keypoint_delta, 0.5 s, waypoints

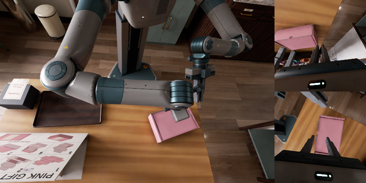R 224 548 180, 28 95 14, 32 5 -95, 52. L 368 543 236, 20 71 -68, 96 1 29, 12. Base. Camera 1482, 10 90 44, 99 -11 0

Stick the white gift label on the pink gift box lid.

R480474496499499501499499501 L508465464493534543494535541
